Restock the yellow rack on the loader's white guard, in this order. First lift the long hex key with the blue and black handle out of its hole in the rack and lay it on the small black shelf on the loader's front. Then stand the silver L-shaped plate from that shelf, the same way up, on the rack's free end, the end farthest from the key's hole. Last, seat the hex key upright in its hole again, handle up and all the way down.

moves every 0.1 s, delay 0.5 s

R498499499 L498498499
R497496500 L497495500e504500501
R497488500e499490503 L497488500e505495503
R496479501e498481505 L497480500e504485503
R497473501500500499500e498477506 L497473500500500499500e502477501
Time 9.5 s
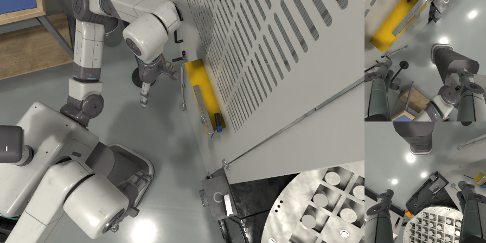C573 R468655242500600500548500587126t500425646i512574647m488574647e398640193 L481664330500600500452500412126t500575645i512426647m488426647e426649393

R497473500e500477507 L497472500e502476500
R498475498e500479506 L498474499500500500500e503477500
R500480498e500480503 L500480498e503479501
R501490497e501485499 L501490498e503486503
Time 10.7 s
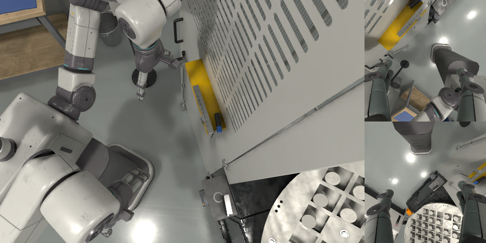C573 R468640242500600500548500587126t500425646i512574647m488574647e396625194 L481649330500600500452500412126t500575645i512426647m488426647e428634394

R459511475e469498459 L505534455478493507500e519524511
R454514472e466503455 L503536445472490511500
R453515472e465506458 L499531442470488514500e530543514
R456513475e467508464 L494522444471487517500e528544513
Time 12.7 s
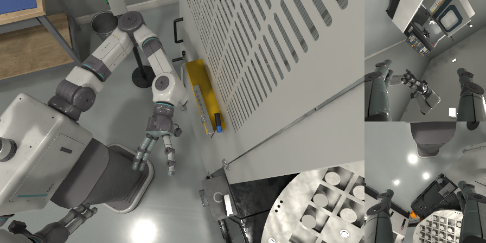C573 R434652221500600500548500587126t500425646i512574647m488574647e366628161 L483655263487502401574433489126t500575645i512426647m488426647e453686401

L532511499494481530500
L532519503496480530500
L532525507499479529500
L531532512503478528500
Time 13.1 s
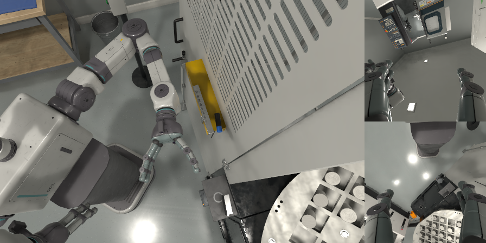C573 R434652221500600500548500587126t500425646i512574647m488574647e366628161 L495652260513484402594472517126t500575645i512426647m488426647e454694400

L528538517506477527500
L525543523510476526500
L521544528513476525500
L516542534516477523500
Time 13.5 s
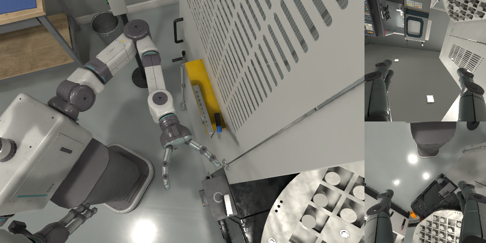C573 R434652221500600500548500587126t500425646i512574647m488574647e366628161 L510658261544489411589515542126t500575645i512426647m488426647e456694399

L511540541519478521500
L506535548521478520500
L502530555523478519500
L498522556523479517500
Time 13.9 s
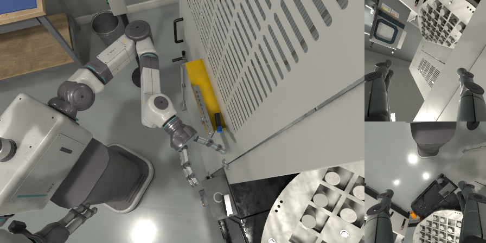C573 R434652221500600500548500587126t500425646i512574647m488574647e366628161 L523676269569519430560539570126t500575645i512426647m488426647e457694398

L496514555522480515500
L495506546518484511500
L496500536514488507500
L498497523509492504500
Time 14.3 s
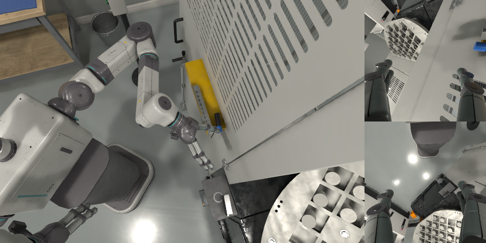C573 R434652221500600500548500587126t500425646i512574647m488574647e366628161 L527693287575555463523531592126t500575645i512426647m488426647e459694396

hold
hold
L498498500
hold
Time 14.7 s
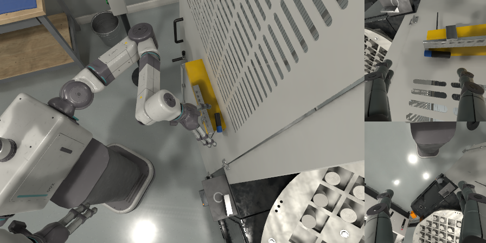C573 R434652221500600500548500587126t500425646i512574647m488574647e366628161 L526700309567574499495506600126t500575645i512426647m488426647e461694395

hold
hold
hold
R496498499 L498497499
